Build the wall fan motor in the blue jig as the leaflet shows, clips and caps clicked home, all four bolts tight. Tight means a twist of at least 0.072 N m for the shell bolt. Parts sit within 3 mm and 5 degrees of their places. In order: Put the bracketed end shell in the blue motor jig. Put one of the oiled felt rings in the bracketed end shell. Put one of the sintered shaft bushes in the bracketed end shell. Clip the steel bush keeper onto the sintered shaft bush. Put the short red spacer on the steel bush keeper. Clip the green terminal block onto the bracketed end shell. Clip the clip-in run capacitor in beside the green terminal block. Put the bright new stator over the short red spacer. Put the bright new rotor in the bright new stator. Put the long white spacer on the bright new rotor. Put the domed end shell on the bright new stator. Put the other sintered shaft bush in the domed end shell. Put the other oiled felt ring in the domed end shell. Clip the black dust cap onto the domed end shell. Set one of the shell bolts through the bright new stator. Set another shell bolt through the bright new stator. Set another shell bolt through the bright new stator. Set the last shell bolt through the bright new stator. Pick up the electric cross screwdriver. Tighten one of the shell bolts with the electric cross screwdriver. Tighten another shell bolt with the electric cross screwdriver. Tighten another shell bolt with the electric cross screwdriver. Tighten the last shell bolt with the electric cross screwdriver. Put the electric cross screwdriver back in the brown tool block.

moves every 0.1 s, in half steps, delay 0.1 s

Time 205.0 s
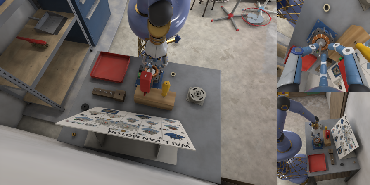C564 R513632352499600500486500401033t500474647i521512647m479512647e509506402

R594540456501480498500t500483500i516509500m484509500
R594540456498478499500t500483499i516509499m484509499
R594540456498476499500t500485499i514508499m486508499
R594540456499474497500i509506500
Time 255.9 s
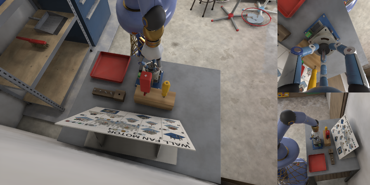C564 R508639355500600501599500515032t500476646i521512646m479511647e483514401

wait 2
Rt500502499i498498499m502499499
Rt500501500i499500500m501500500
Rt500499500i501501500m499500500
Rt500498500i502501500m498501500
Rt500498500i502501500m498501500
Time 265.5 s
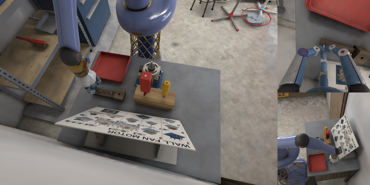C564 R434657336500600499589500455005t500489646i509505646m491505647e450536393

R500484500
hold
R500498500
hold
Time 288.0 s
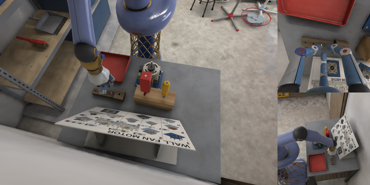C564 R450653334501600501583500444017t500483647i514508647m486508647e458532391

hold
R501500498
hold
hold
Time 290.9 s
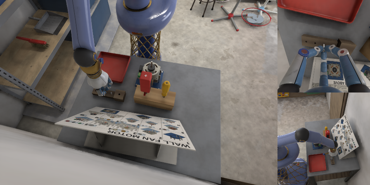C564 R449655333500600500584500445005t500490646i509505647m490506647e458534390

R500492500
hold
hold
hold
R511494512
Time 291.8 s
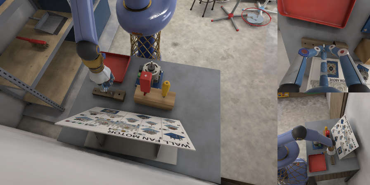C564 R454651340499600499584500446005t500490647i509505647m490506647e462525396

R566460577498496503500
R573460575498496503500
R577458568496496502500
R586458559496494502500
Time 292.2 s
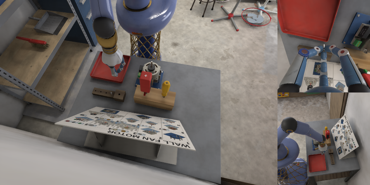C564 R466643353497600496585501448005t500490647i509506647m490506647e471514404

R591458548496494502500
R598458533498494503500
R601458521498496503500
R605460507498496503500
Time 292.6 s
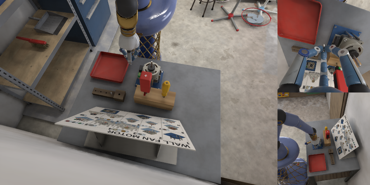C564 R485634363494600492587501451005t500490647i509506647m490506647e483505415

R606466496496496502500
R608484490497496501500
R603508489497496501500
R578540491
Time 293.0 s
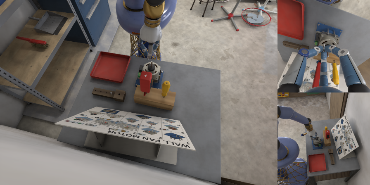C564 R510628363492599489589502454005t500490647i509506647m490506647e495504417

R547560495
R520556499
R506536502
R499518502i496497498
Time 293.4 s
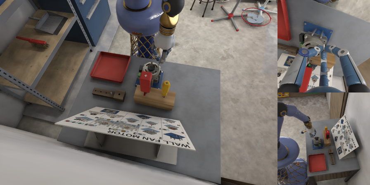C564 R518638362492599489589502455005t500490647i509506647m490506647e500508410

hold
hold
hold
hold
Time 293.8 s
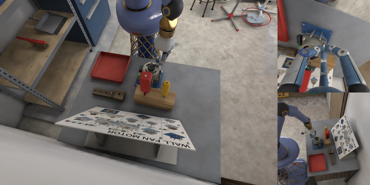C564 R518640362492599488589502455005t500490647i509505647m490506647e501510408

R498502499503502502500
R498506499505502503500
hold
R501502498
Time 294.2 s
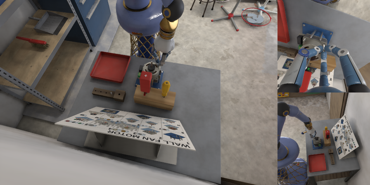C564 R518641362491599491589504454005t500490647i509505647m490506647e501510407

R500502500
Rm506497497
R500502500
R500502500
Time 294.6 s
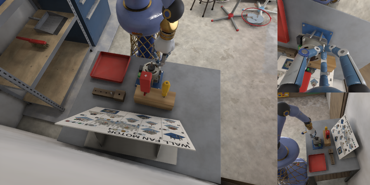C564 R518641362491599491589504454005t500490647i509505647m490506647e501511406

hold
hold
hold
R500502500
R500504500
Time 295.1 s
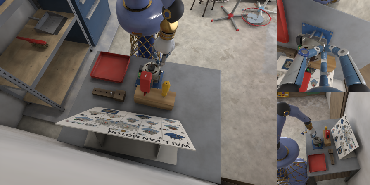C564 R518642362491599491589504454005t500490647i509505647m491506647e502511406

R500504500
R499504502
hold
R500502500t500502499i497499499m504497498
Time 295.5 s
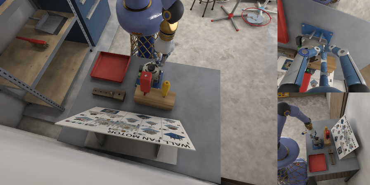C564 R518643362491599491589504454005t500490647i509505647m491506647e502511405

Rt500501500i499500500m501499500
Rt500499500i501500500m499500500
Rt500499500i501500500m499501500
Rt500498499i502501499m498501499
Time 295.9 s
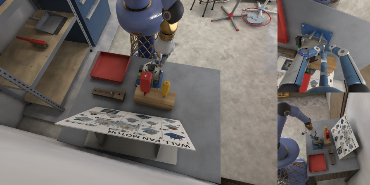C564 R518643362491599491589504454008t500489647i511505647m489506647e502511405

Rt500497500i502502500m498501500
Rm498501500
Ri501501500m499500500
Rt500499500
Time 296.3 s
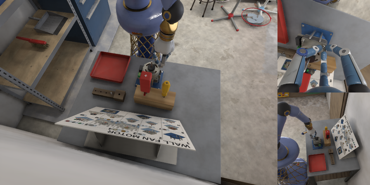C564 R518643362491599491589504454013t500486647i512507647m487507647e502511405

hold
R500498500
R500488500
R501478503
R501476503
R501482503
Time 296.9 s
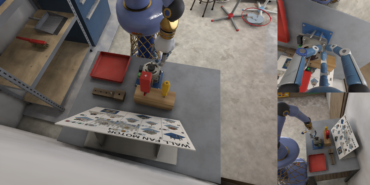C564 R518639362491599490589504454013t500486647i512507647m487507647e501510408

R502490501
R502494501
hold
hold
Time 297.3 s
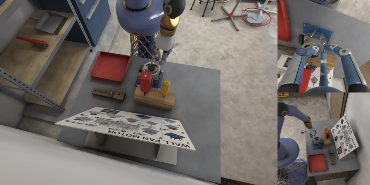C564 R519638363491599491589504454013t500486647i512507647m487507647e500509409

hold
R498480499
R494456498t500498500i502501500m498501500
R474438495502498501500
R449438490503498499500
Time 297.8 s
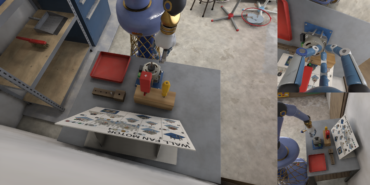C564 R518632362491599490589504454015t500485647i513507647m487508647e497506414

R423468483504496498500
R403502479504494498500
R398528476506492499500
R400540474506490499500
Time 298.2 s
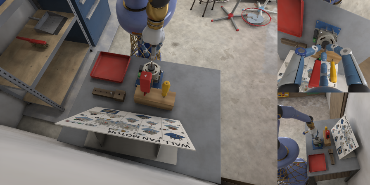C564 R501627359492599493590504457017t500484647i514508647m486508647e488505415

R402546467505490496500
R405546459505490496500
R411546450505490496500
R414544445504490498500
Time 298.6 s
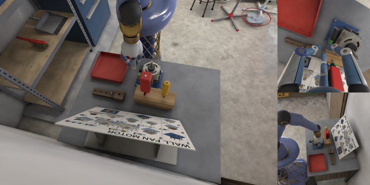C564 R483636353496600496593503464017t500484647i514508647m486508647e479510407

R418546439504490498500
R423546435504490498500
R430546435501492498500
R438546442501494498500
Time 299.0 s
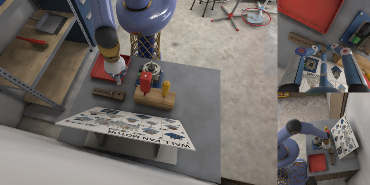C564 R466646340499600501596501471017t500484647i514508647m486508647e466523396

R455542459
R476534475
R492518487
R498506496497498501500
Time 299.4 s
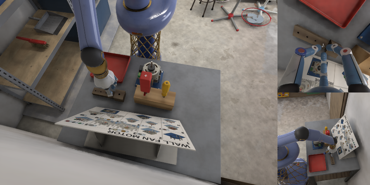C564 R456655331500600502596501473017t500484647i514508647m486508647e459535388

hold
hold
hold
R502512501
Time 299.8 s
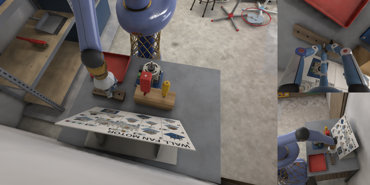C564 R456655331500600501597500474017t500484647i514508647m486508647e459535388

R501522503
R502526501
R500520500
R500512500
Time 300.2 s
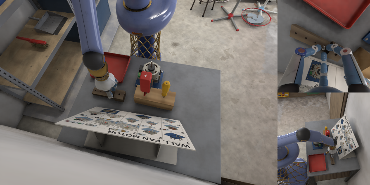C564 R456659331500600501597500474017t500484647i514508647m486508647e459537387

hold
hold
R500500500t500503500i497499500m503499500
Rt500506500i496498500m504498500
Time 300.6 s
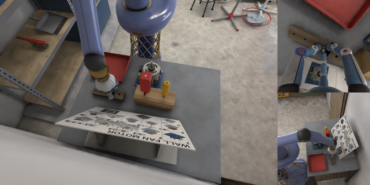C564 R456661331500600501597500474017t500484647i514508647m486508647e459538386

Ri495498500m504498500
Rt500506500i495497500m505497500
Rt500506500i495497500m505497500
Rt500502499i498499499m502499499
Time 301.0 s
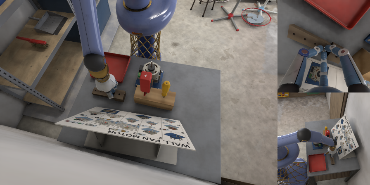C564 R456661331500600501597500474006t500491648i510506648m490506648e459538386

Rt500503497i495497496m505497496
hold
Rt500503498
Ri496498498
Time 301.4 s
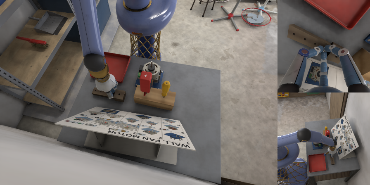C564 R456661331500600501597500474005t500491646i510505646m490506646e459538386

hold
hold
R500484500
R500468500
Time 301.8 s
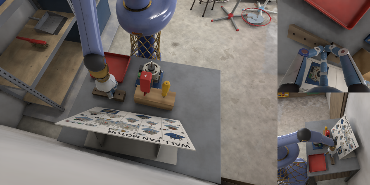C564 R456660331500600501597500474005t500491646i510505646m490506646e459537387

R502464501
R500472500i495499498m505498498
R500484500
hold
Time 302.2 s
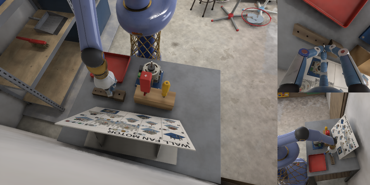C564 R456654331500600501597500474005t500491646i510505646m490506646e459534389

hold
hold
hold
R501478503
R504456505500502500500
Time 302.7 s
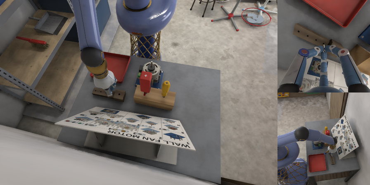C564 R456654331500600501597500474005t500491646i509506646m490506647e459534389

R518444512500512500500
R531446518500524500500
R538456523502530501500
R541468525503534499500
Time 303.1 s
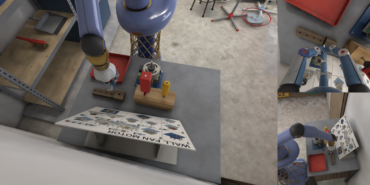C564 R461642335499600500592501461005t500491646i509506646m490506647e465524395

R539478524503536499500
R539484521502538501500
R537488520502538501500
R534490520502538501500
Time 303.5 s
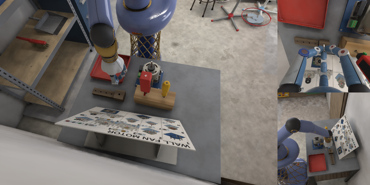C564 R469638339499600501580502440005t500491646i509506646m490506647e470520397

R534492518503536499500
R535492516502536501500
R533492515502536501500
R533492512502536501500
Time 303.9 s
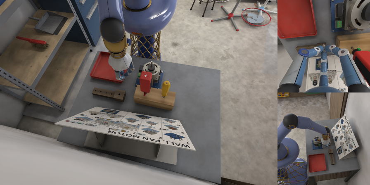C564 R476636342498600503561503421005t500491646i509506646m490506647e477517399

R534492510502536501500
R534492510503536502500
R535492509503536502500
R534492506502536501500
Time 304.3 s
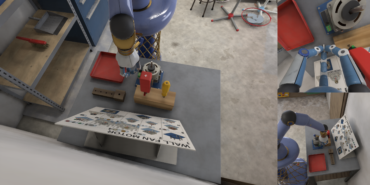C564 R483635345498600505538505408005t500491646i509506646m490506647e482515400

R534492506501536503500
R536490504501536503500t500502500
R538490504502536501500
R538492501502536501500
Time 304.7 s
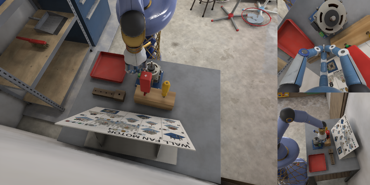C564 R490633346497600506512506401006t500490647i509506646m490506647e488514401

R539492499501538503500
R542490499501536503500
R543490497501536503500
R547494495501536503500
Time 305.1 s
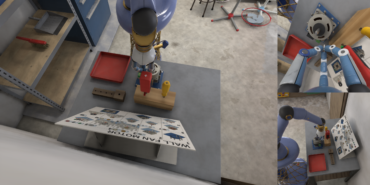C564 R500631346497600508481507402006t500490647i509506646m490506646e495514401

R549500494501536503500
R554506495501536503500
R551524495501530503500
R545542497499520502500
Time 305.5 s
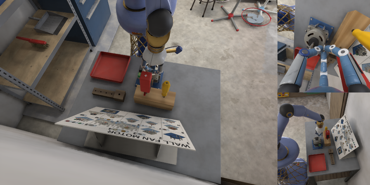C564 R509632344497600509459507409006t500490647i509506646m490506646e500515400

R528544497500510500500
R511534498
R501518498
R497508501t500503498
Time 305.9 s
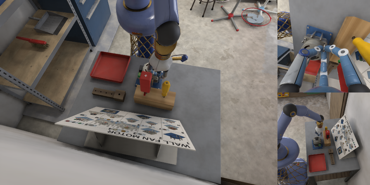C564 R514640344496599509453507412005t500490647i509506646m490506646e505520395

hold
hold
hold
R501500498504500501500
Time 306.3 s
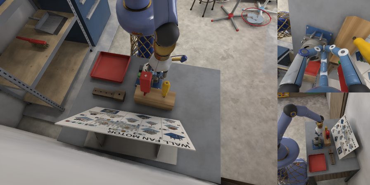C564 R514640344497600509453507412005t500490647i509506646m490506646e505520395

R501502498511502502500
R501502498513502502500
R501502498512500501500
hold
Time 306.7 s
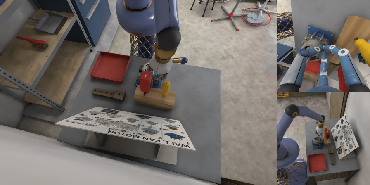C564 R514641344496598517453513413005t500490647i509506646m490506646e505523392

hold
R500500500
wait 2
R500502500498500503500
R502504501494500506500
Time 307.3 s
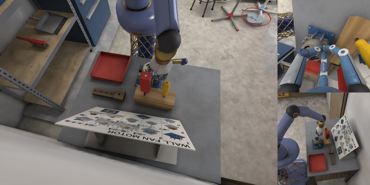C564 R514641344495598517453513413005t500490647i509506646m490506646e505524391

hold
hold
R500502500
R500504500
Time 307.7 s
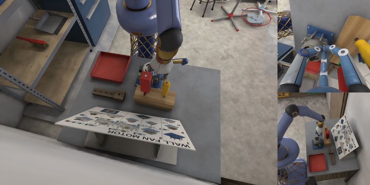C564 R514642344494599515453510413005t500490647i509506646m490506646e507523392

R500504500
hold
hold
R500500500
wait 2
R500502500
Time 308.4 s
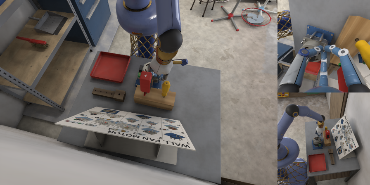C564 R514642343494599515453510413005t500490647i509506646m490506646e507524392

hold
R500504500
R499504502
hold
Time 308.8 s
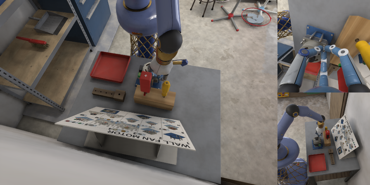C564 R514643343494599515453510413005t500490647i509506646m490506646e507524391

R500502500i497498499m503498498
R500500500t500501500i499499500m501499500
Rt500499500i501500500m499500500
Rt500498500i501501500m499501500
